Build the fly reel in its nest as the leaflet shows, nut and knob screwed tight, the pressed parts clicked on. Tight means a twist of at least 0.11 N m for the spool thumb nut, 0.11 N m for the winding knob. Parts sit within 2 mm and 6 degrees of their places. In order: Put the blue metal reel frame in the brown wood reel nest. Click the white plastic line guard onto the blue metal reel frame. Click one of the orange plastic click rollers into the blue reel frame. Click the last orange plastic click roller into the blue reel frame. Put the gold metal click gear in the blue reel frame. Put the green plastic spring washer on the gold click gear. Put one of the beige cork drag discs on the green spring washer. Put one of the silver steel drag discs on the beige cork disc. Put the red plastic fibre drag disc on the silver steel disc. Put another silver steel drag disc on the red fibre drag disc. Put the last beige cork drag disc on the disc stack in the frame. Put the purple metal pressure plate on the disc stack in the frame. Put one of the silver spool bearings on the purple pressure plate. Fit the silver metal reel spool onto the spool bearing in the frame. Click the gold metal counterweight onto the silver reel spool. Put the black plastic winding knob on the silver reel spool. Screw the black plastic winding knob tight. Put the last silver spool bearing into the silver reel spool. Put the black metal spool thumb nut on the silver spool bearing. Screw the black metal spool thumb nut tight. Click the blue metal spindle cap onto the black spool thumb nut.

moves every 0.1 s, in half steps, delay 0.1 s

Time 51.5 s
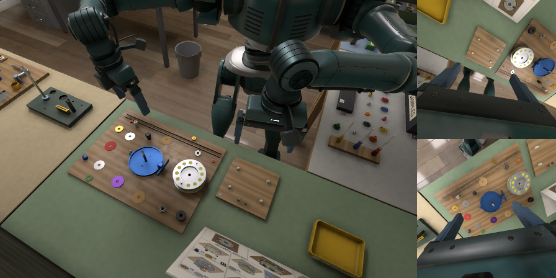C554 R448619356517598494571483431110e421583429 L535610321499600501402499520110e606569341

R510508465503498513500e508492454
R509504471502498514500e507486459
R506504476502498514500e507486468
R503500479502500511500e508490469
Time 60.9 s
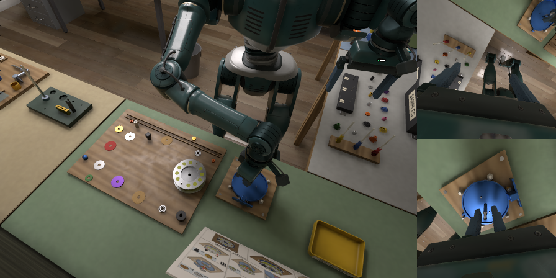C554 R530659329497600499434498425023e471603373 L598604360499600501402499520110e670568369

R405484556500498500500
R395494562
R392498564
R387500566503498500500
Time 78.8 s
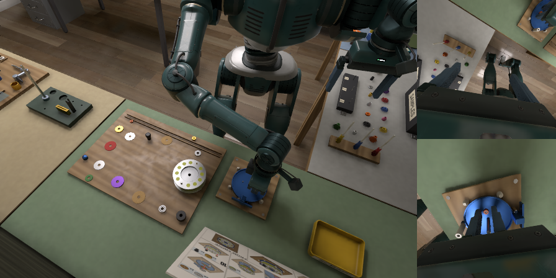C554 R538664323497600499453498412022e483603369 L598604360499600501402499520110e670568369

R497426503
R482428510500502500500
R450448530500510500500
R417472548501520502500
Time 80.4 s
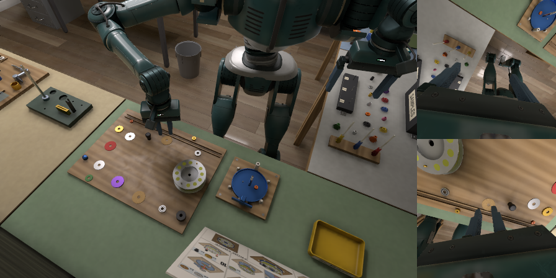C554 R462655371498600502400498504022e422589431 L598604360499600501402499520110e670568369

R387514566500546500500
R392514564500542500500
R404516557500536500500
R420518548500530500500
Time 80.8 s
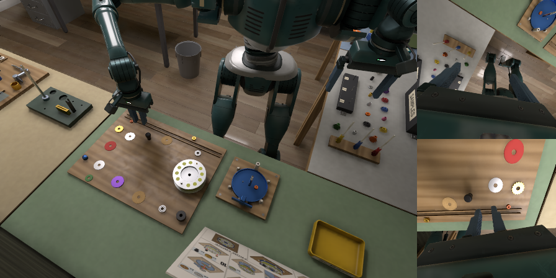C554 R440658384499600502407498536022e421577450 L598604360499600501402499520110e670568369

R448518532501522502500
R469516519501516502500
R485508507
hold
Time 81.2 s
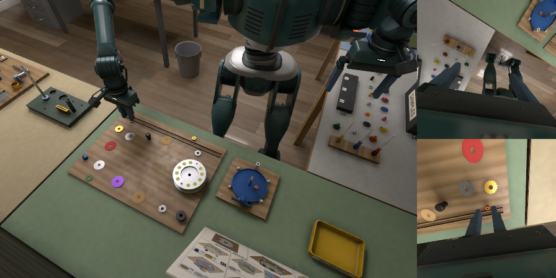C554 R432661388499600503412498547022e421574454 L598604360499600501402499520110e670568369

hold
R502518499
R502534499
R502536499
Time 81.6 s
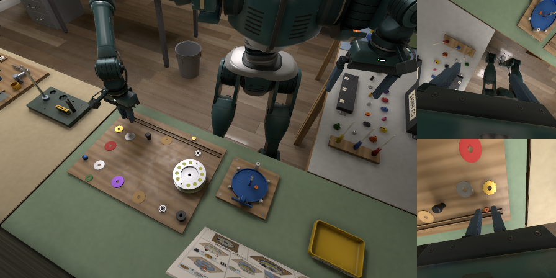C554 R433665388499600503412498547022e421576452 L598604360499600501402499520110e670568369

R500528500
R501516502
R500506500
hold
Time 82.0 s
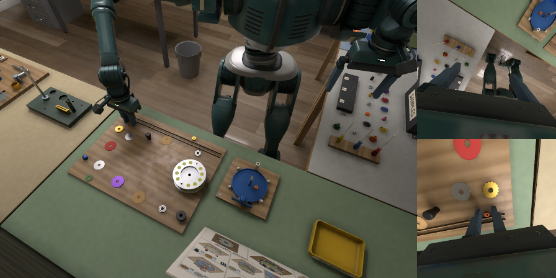C554 R433669388499600503411497546022e421577451 L598604360499600501402499520110e670568369

hold
R500500500500500500478
hold
hold
hold
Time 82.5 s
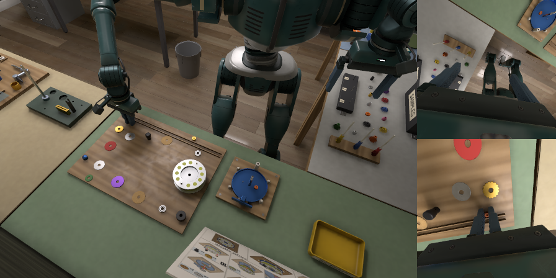C554 R433669388499600503411498546010e421577451 L598604360499600501402499520110e670568369

R500496500
R500474500
R506452495
R532448482500496500500
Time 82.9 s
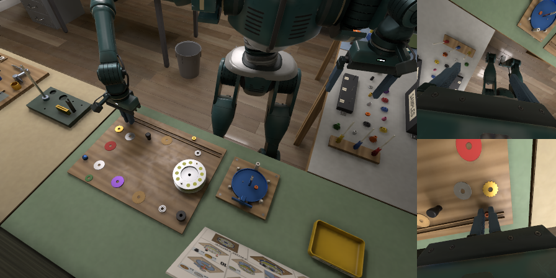C554 R433663388499600503412498547010e421576453 L598604360499600501402499520110e670568369

R561456466502490499500
R585474448502482499500
R599490441500478500500
R608500436500472500500e504560412
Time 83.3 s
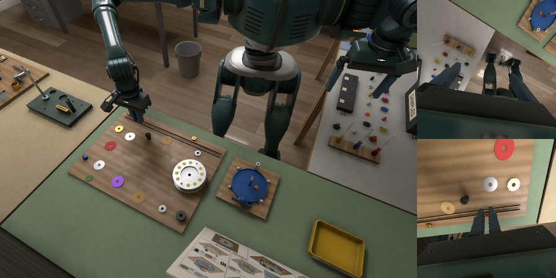C554 R450657378498600503407498535010e420583443 L598604360500600501402499520110e670568369

R608502436500470500500e513558402
R610502434500464500500e523558395
R610504434499460498500e535552391
R608502436499456498500
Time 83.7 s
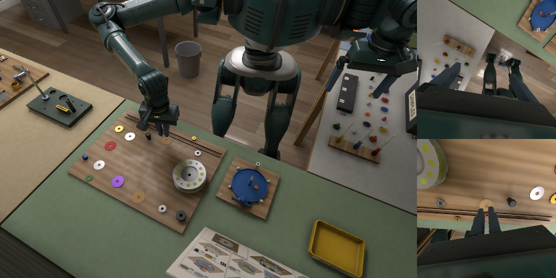C554 R473658365498600502400498510010e425596420 L598604360500600501402499520110e670568369

R610500434500452500500
R611500433500452500500
R613502432499452498500
R611502433499454498500
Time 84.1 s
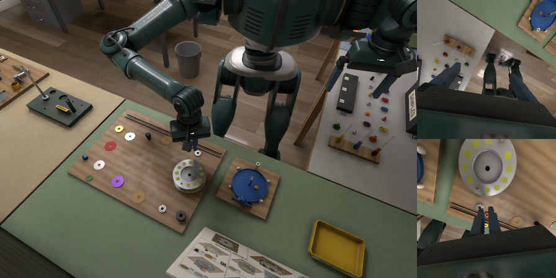C554 R496658350497600502404498473010e440603396 L598604360500600501402499520110e670568369

R610502434500458500500
R608504436498462501500
R604506439497466500500
R593512446499470498500
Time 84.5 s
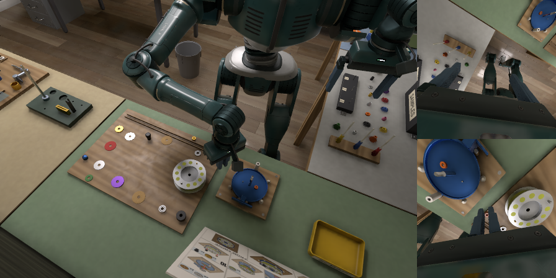C554 R518659336496600501416497446010e460604378 L598604360500600501402499520110e670568369

R577518452499476498500
R551524467499480498500
R525526483499486498500
R510518494
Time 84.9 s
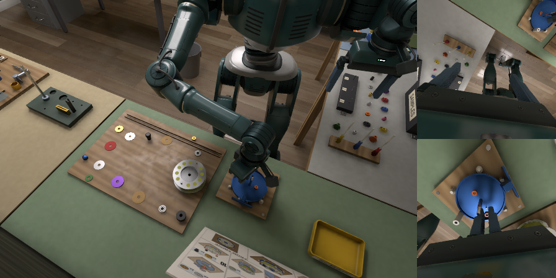C554 R530663329497600500425498434010e473605372 L598604360500600501402499520110e670568369

R502508499499498498500
hold
hold
hold
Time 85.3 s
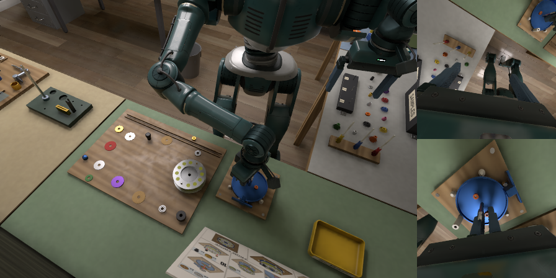C554 R530664329497600500426498433010e473605373 L598604360499600501402499520110e670568369

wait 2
R500502500
R500506500
R500510500
R502512499
R502510499
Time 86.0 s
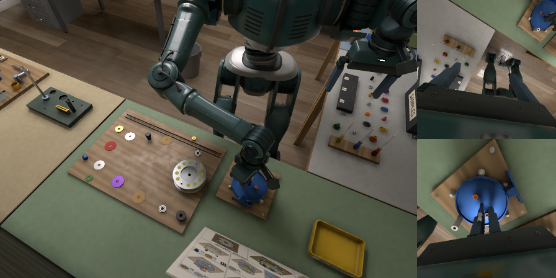C554 R530666328497600500426498433010e474606373 L598604360499600501402499520110e670568369

R500510500
R500512500
R500512500
R500500500
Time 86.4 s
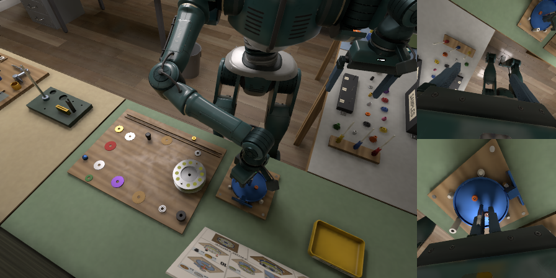C554 R530667328497600500426498433010e474606373 L598604361499600501402499520110e670568369

hold
hold
hold
hold
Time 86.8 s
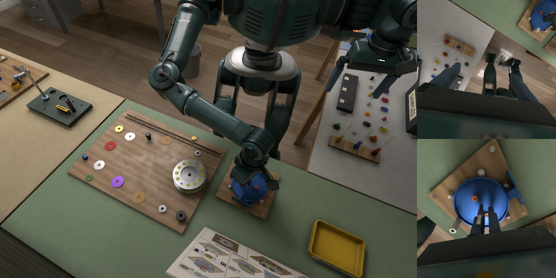C554 R530667328497600500426498433010e474606373 L598604360499600501402499520110e670568369

hold
R500500500500500500514
R500500500500500500509
hold
hold
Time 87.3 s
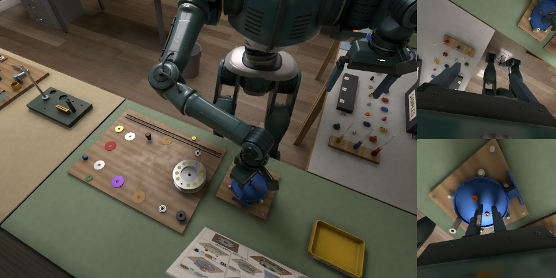C554 R530667328497600500426498433019e474606373 L598604360499600501402499520110e670568369

R500498500
R498478501
R490456504
R462452517
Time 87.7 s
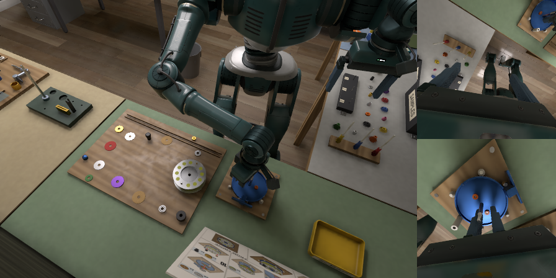C554 R529662329497600500426498433019e472604373 L598604360499600501402499520110e670568369

R428462533
R405478546
R394494552
R387502556
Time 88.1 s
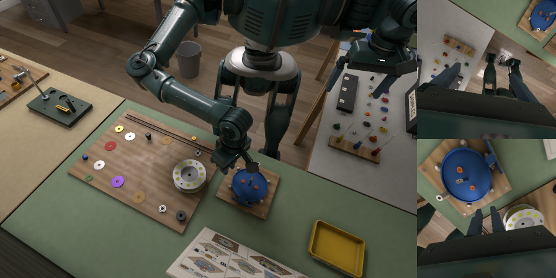C554 R510657338497600499426497433019e453602382 L598604360499600501402499520110e670568369

R384502555
R381502558
R384502555
R381502555
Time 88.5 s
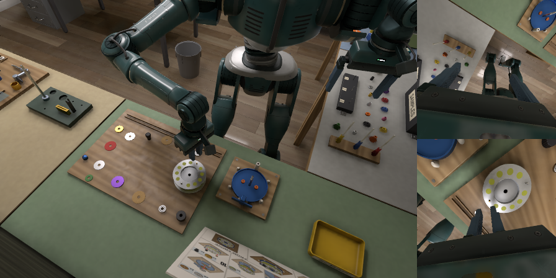C554 R485657350497600499426498433019e434598401 L598604360499600501402499520110e670568369

R384502555
R382502557
R384502558
R385502557
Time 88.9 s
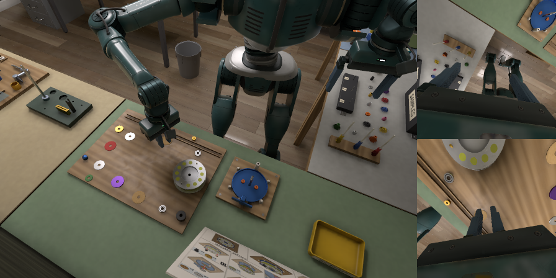C554 R460657362498600500426498433019e423591423 L598604360499600501402499520110e670568369

R385502557
R387504556
R388504554
R400506549
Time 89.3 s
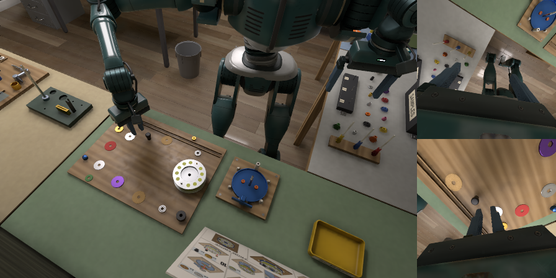C554 R435658374498600500426498433019e420582442 L598604360499600501402499520110e670568369

R415508542
R437512531
R462514517
R481512509
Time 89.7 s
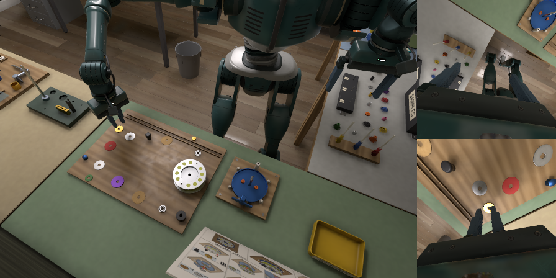C554 R421660381498600500426498433019e420579448 L598604360499600501402499520110e670568369

hold
hold
hold
R502500499500498500521
R502504499
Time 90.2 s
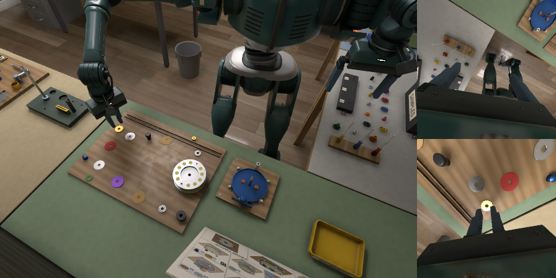C554 R420661382497600500426498433021e420579448 L598604360499600501402499520110e670568369

R500518497
R500532497
R499536498
R498530501
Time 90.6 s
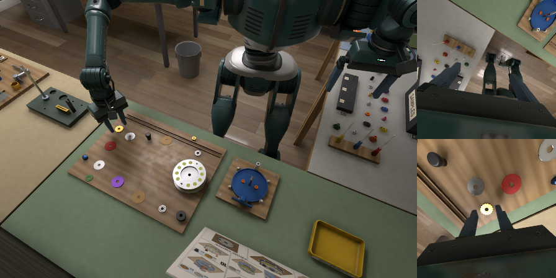C554 R420667381497600500426498433040e420581446 L598604360499600501402499520110e670568369

R500516500
hold
R500500500
hold
R500500500501500502477
hold
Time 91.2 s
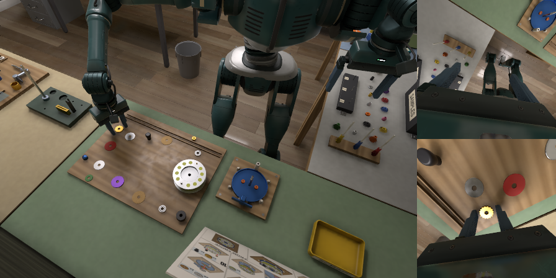C554 R420669381497600500426498433040e420581446 L598604360499600501402499520110e670568369

hold
hold
R503496500
R515482493
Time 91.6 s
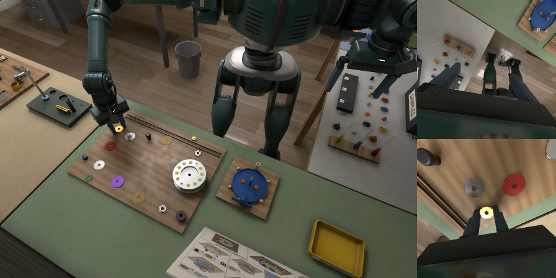C554 R420669381497600500426498433029e420582446 L598604360499600501402499520110e670568369

R531466484
R562462470500498500500
R588468458500496500500
R604476449500494500500e501522443
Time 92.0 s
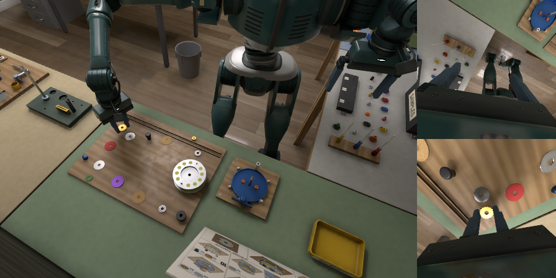C554 R430662376497600500427498432029e420583442 L598604360499600501402499520110e670568369

R612482446499492498500e507528428
R616482445499490498500
R616486447502490499500
R613484444500490500500
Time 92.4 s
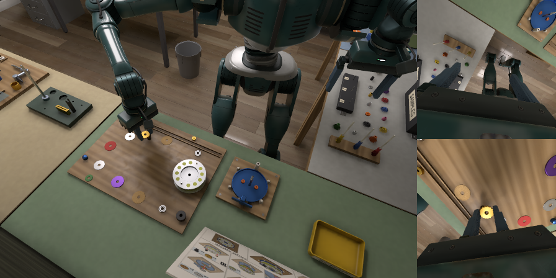C554 R454658365497600500431498427029e423590425 L598604360500600501402499520110e670568369

R615482443500488500500
R615482443500488500500
R612484446499488498500
R613486447499488498500
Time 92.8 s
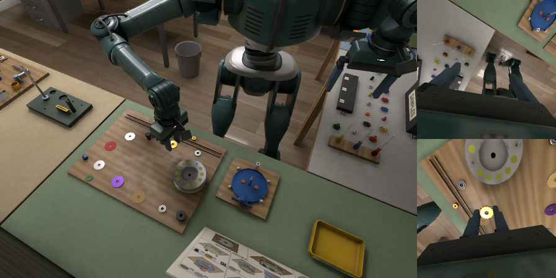C554 R479654352497600500438498422029e433597403 L598604360500600501402499520110e670568369

R613484447500488500500
R616484447500488500500
R617484446499488498500
R615486446497490500500
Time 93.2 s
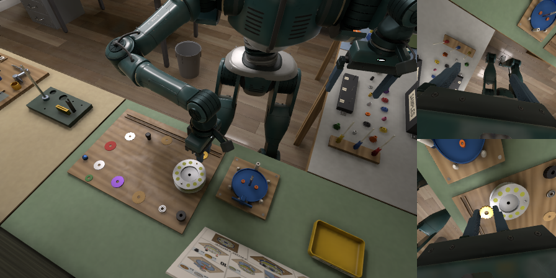C554 R504651341497600500445498416029e451599383 L598604360500600501402499520110e670568369

R610488447498490501500
R598492452500492500500
R587496459499494498500
R560504472499496498500
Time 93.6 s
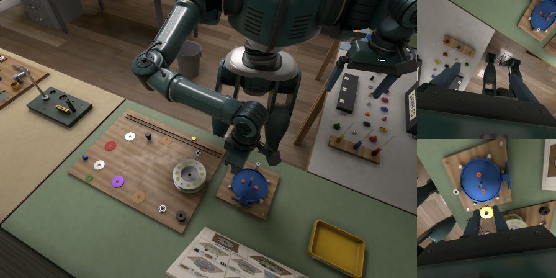C554 R526649329497600500451498413029e471598371 L598604360500600501402499520110e670568369

R534510484499496498500
R515508493
hold
hold
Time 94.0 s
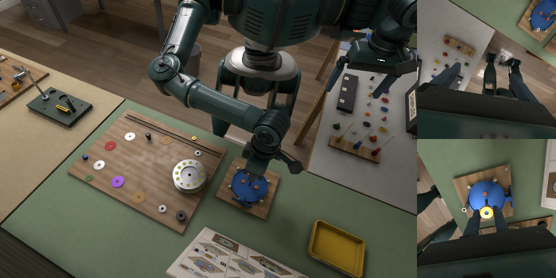C554 R533650326497600499453498412029e476598369 L598604360499600501402499520110e670568369

hold
hold
R500502500
R502506499
R502514499
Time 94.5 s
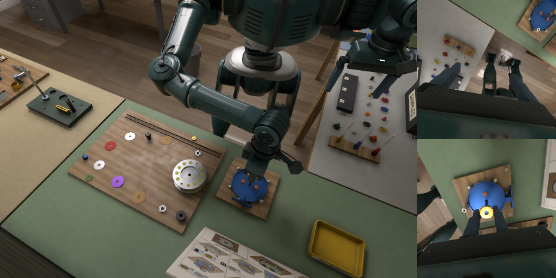C554 R533651326498600499453498412029e476598369 L598604360499600501402499520110e670568369

R500522500
R498536501
R500546500
R500550500
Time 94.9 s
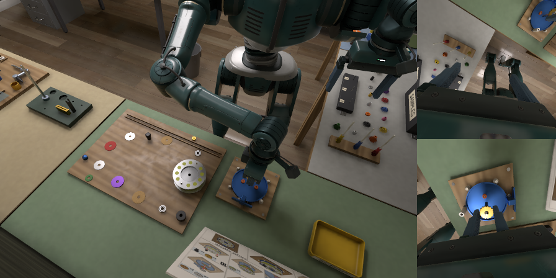C554 R533658326497600499453498412029e477601370 L598604360499600501402499520110e670568369

R500550500
R500538500
R501524502
R500512500
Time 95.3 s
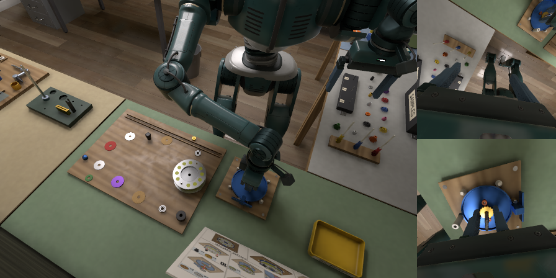C554 R533666326497600499453498412029e478605371 L598604360499600501402499520110e670568369

hold
hold
R500500500500500500515
R500500500500500500508
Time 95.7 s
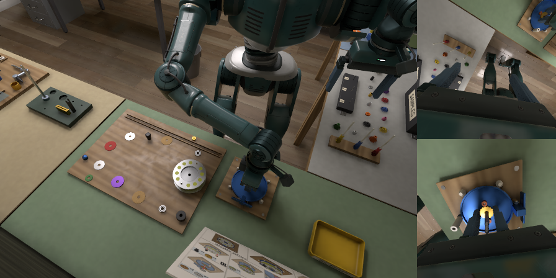C554 R533667326497600499453498412032e478605371 L598604360499600501402499520110e670568369

hold
hold
R500496500
R497474500
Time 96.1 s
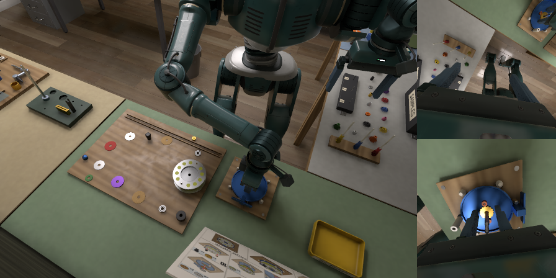C554 R533667326497600499453498412037e478605371 L598604360499600501402499520110e670568369

R490452501
R457448500500504500500
R420456503500508500500
R390476505501512502500
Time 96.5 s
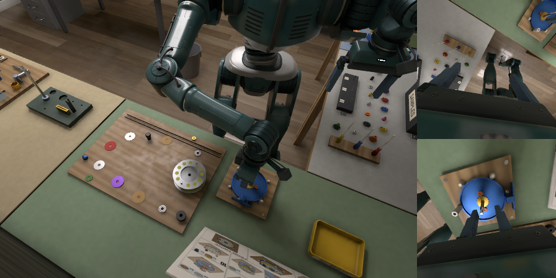C554 R524657327497600498450497413037e469601372 L598604360499600501402499520110e670568369

R375492505502514499500
R371500506502516499500
R366502507501520502500
R368502506501524502500
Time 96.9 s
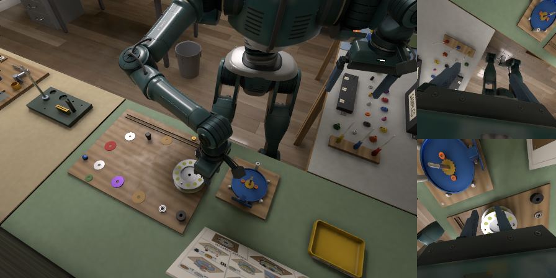C554 R496656328497600499440498420037e450599383 L598604360499600501402499520110e670568369

R368500506500526500500
R365502506500528500500
R368504506500530500500
R368504506500530500500
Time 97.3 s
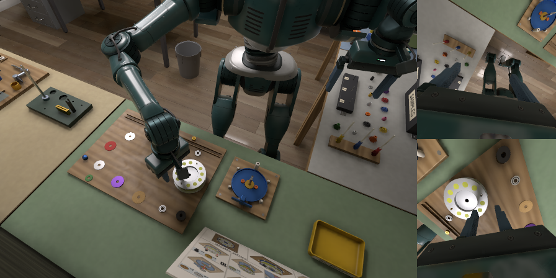C554 R468656330498600500424498435037e438596395 L598604360499600501402499520110e670568369

R368502506501530502500
R368500506501530502500
R365500506498528501500
R366500507498524501500
